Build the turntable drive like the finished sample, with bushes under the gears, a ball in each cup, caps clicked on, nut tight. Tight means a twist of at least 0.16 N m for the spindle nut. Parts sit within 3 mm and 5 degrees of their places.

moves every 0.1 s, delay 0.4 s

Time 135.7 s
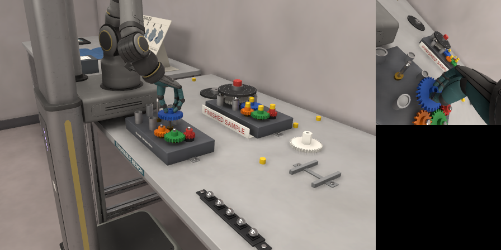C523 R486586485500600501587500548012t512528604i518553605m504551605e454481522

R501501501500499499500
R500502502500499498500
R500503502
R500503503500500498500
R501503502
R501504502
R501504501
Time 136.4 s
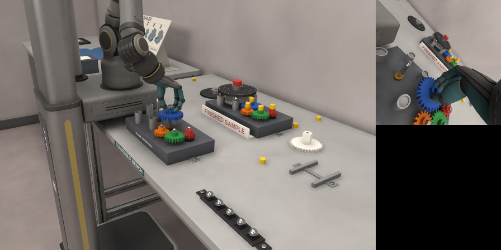C523 R486586485501600501587498549012t512528604i518553605m504551605e455481521

R501505501t502512496
R501505500
R501500500
hold
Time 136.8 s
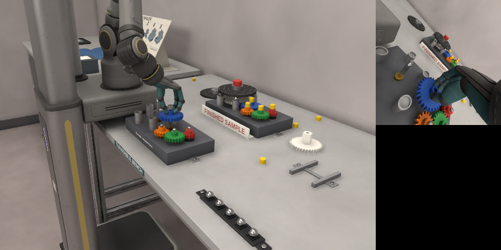C523 R486587486502600501587497549012t512528604i518553605m504551605e455481521

hold
hold
hold
hold
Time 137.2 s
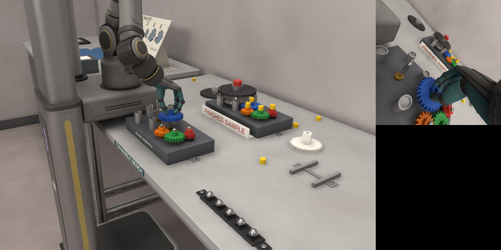C523 R486587486502600501587497549012t513528604i518553605m504551605e455481521

hold
R500500501
R499499500
hold
R499499500
R500500500
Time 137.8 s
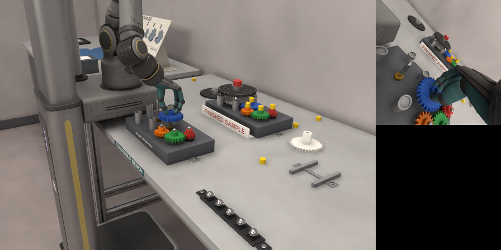C523 R486587486502600501587497549012t513528604i518553605m504551605e455481521

R500502501
R500503501
R500504502t500512497
R500505502
R500505502
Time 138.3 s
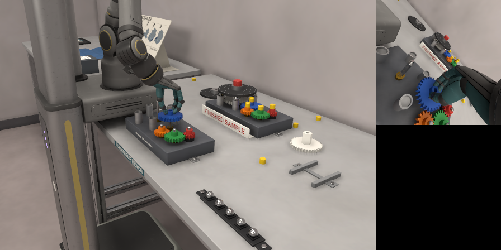C523 R485587486502600501587497549012t513527604i518553605m504551605e455481521

R500506501
R500506501
R500507501
R501507501
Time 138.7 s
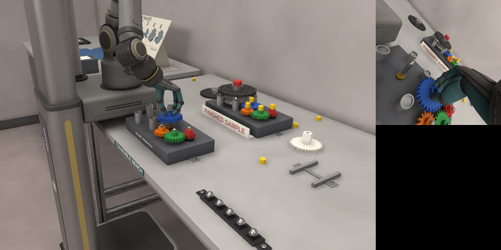C523 R485589486502600501587497549012t512527605i518553605m504551605e456482520

R501507501
R501506501
R501506501
R501505501t503513496i499493498
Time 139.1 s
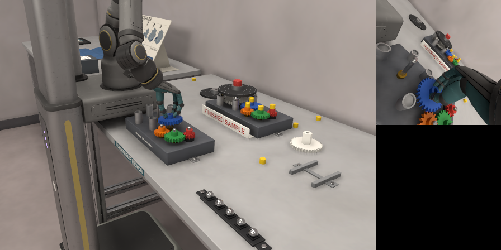C523 R485591486503600501587497549012t512527605i518552605m504551605e457483518

R501505501
R500505501
R500505501
R499504501
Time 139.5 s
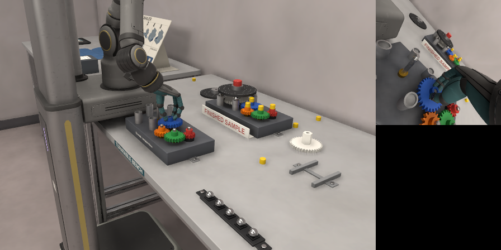C523 R485593486502600501587497549012t511527605i518552605m504551605e458483517

hold
hold
hold
R500499501
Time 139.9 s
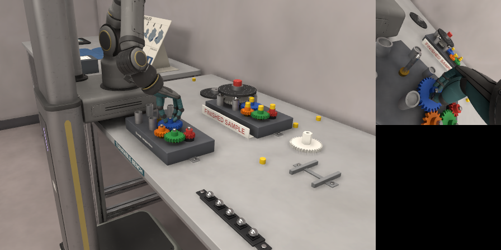C523 R485594486502600501587497549012t512527605i517552605m504551605e459484516

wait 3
R500500501t502511497i500493498
Rt501505499i500497499m500497499
Rt500499500i500501500m500501500
Rt500499500
Rt500498500i500502500m500502500
Rt500498500i500502500m500502500
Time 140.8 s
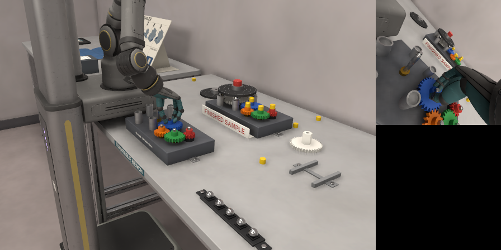C523 R485594486502600501587497549012t512527605i517553605m503551605e459484516

Rt500496500i500504500m500504500
Rt501491500i500509500m500510500
Rt501486500i500514500m500515500
Ri500510500m500511500
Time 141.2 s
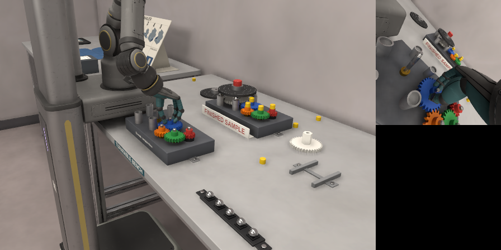C523 R485595486502600501587497549017t512525605i517555605m503554606e459484516

hold
hold
hold
hold
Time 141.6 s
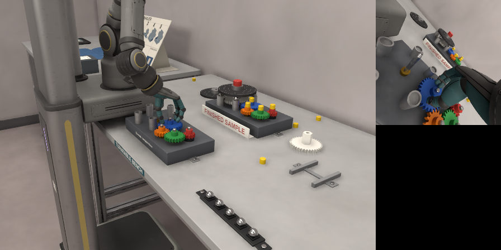C523 R485594486502600501587497549042t513513605i517567605m503567606e459484516

hold
R501497500
R501492500
R501484499
R502476499
R508469498
R518463498
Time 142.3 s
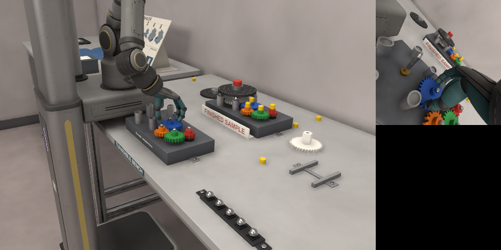C523 R485594486502600501587497549046t513510605i517568605m503568606e459484516

R533466496500501500500
R547473494500502500500
R559483491500503500500
R566491489500504500500
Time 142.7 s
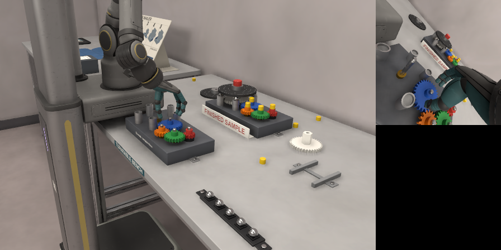C523 R486587485502600501587498549046t513510605i517568605m503568606e454481522

R568495488500504500500
R569496489500505500500
R569496490500505500500
R569496491500505500500
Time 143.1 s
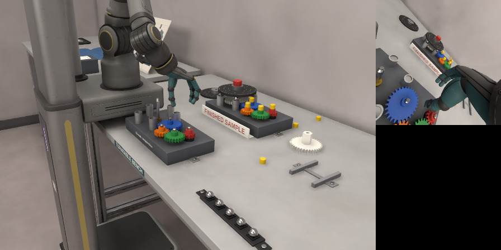C523 R500578483502600501588498547046t513510605i517568605m503568606e457481523

R569498493500505500500
R569500496499506500500
R569503498499506500500
R569505500499506500500
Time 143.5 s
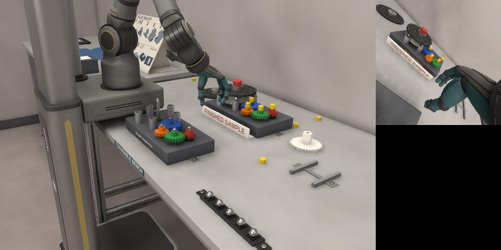C523 R522577480501600501590499543046t513510605i517568605m503568606e467486520

R569508501500505500500
R568510503500505500500
R567511503500505499500
R567511503499505499500
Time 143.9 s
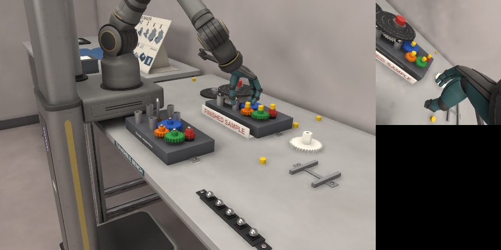C523 R543577478500600501593500538046t513510605i517568605m503568606e478493518

R565515502499505499500
R562522502499504500500
R551532502500503500500
R538541502500502499500
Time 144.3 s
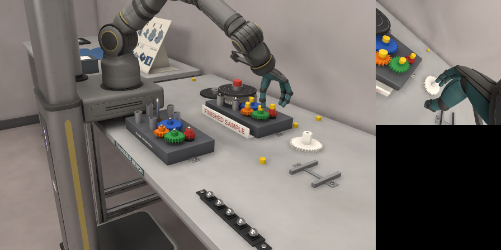C523 R564580479499600501595500532046t513510605i517568605m503568606e489504516

R522543500
R510540499
R503531499
R501522500
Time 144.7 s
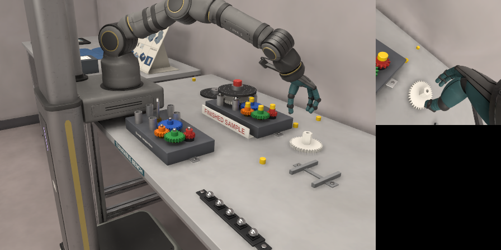C523 R583586480499600501596501529046t513510605i517568605m503568606e498524513

R500513500
hold
hold
hold
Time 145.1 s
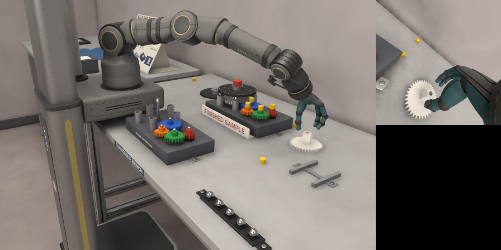C523 R587598480500600501596500528046t513510605i517568605m503568606e500532511

hold
hold
hold
hold
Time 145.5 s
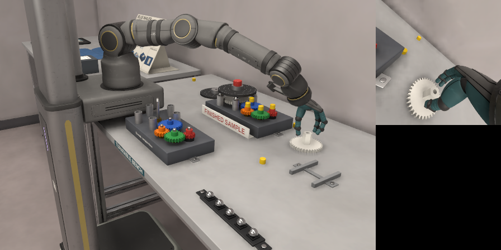C523 R587601480500600501596500528046t513510605i517568605m503568606e500533511

R499499501
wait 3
R501501500
R501502499500499500500
R500504499500497500500
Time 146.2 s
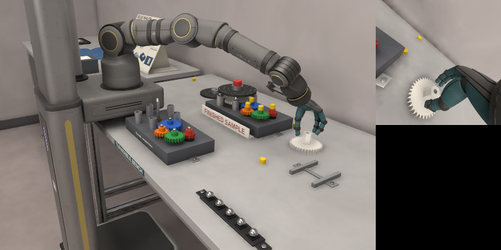C523 R587601480500600501596500528046t513510605i517568605m503568606e500533511

R500506499500496500500
R500507499500495500500
R500507499500495500500
R500506499500496500500
R500505499500497500500
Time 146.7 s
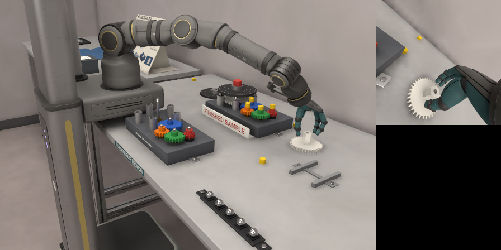C523 R587601480500600501596500529046t513510605i517568605m503568606e499535510

hold
hold
hold
hold
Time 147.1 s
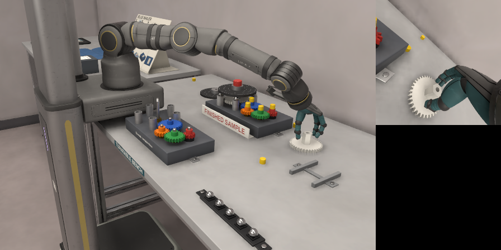C523 R587604479500600501594500534046t513510605i517568605m503568606e499540508

Rt500503500i500497500m500497500
Rt500505500i500495500m500495500
Rt500505500m500494500
Rt500505500i500495500m500494500
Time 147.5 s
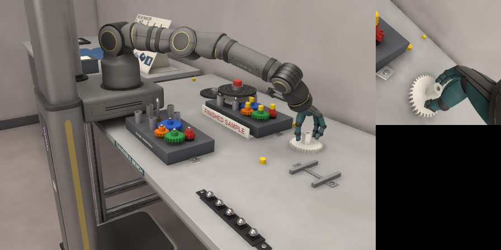C523 R587604479500600501594500535046t513510605i517568605m503568606e499542508

Rt500505500i500495500m500494500
Ri500495500m500494500
Rt500505500i501495500m500494500
Rt500505500i501495500m500494500
Rt500505500i500495500m500494500
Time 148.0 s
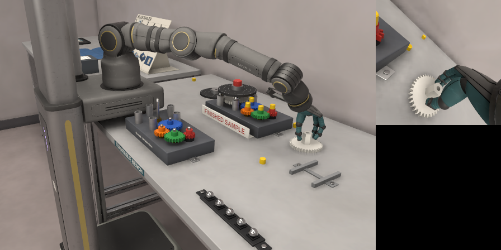C523 R587604479500600501594500535034t513515605i517563605m503562606e499542508

Rt500506500i500495500m500494500
Rt500501499i500497500m500499499
Rt500507498i500497499m500497498
Rt501513496i499493498m500496498
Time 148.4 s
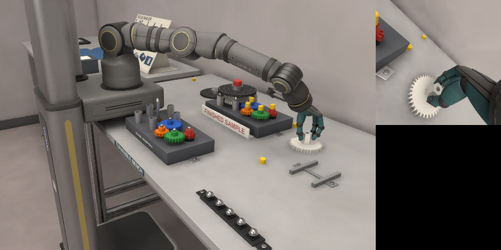C523 R587604479500600501594500535022t513521605i518557605m503555606e499542508

Rt501518495i499490497m501494498
Ri499490497
Rt501517495i500489496
Rm500494498
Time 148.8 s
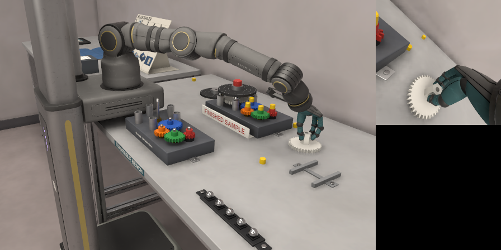C523 R587604479500600501594500535019t513522605i518555606m503553605e499542508

R500497501
R500493501
R499486502
R498479502
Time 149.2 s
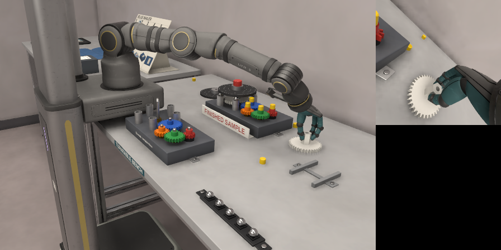C523 R587604479500600501594500535017t513523604i518554605m504552605e499542508

R497471502
R495464502
R491456503
R485450506500499500500
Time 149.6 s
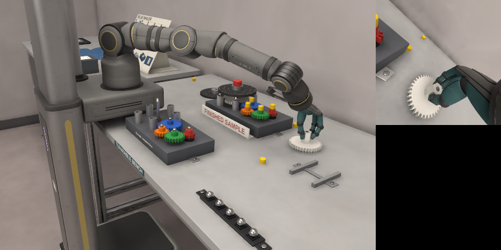C523 R587602479500600501594500535017t512523604i519554605m503551605e499538508

R475449508500497501500e488443518
R465453510500495501500t503517495m500496498
R457461510500493501500
R450471509500492500500
